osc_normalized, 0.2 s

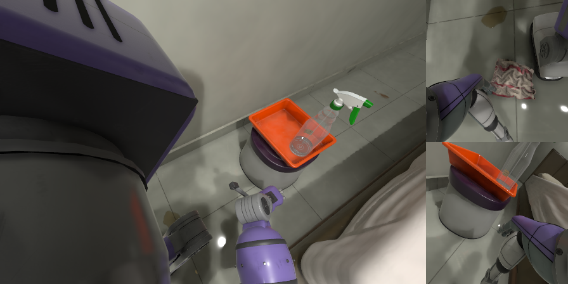R 472 95 229, 0 0 -100, 100 0 0, 96, tips 15 -12 123, 21 106 124, 4 106 125, -13 107 122. L -155 229 55, -58 -40 -71, -58 -41 70, 96, tips 15 12 123, 21 -106 124, 4 -106 125, -13 -107 122. Head 60 58. Camera 241 60 870, 27 46 -85, 87 -50 0

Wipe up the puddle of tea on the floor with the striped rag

[0.000, 0.000, 0.000, 0.000, 0.000, 0.000, -1.00, 0.000, 0.000, 0.000, 0.000, 0.000, 0.000, 0.000, 0.000, 0.000, 0.000, 0.000, 0.000, 0.015, 0.010, -0.039, 0.000, 0.000, 0.000, -1.00, 0.000, 0.000, 0.000, 0.000, 0.000, 0.000, 0.000, 0.000, 0.000, 0.000, 0.000, 0.000, 0.000, 0.000]
